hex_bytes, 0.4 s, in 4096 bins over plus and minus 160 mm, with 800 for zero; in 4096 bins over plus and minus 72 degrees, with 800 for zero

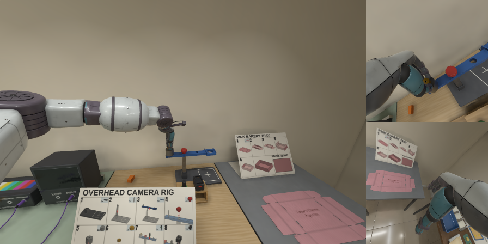R 755 205 98, 0 100 0, 41 0 91, 119, tips 21 -13 152, 30 130 154, 6 130 155. L -80 375 696, 0 100 0, 6 0 -100, 18, tips 22 -38 153, 30 -76 154, 5 -77 154. Base. Head 25 17. Camera 1451, 0 30 95, 100 0 0

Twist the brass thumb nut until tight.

8008008008008008000008008008008008008008008008007FE80E7F78017FDBA2FA4800800800800800800800800800800800800800800
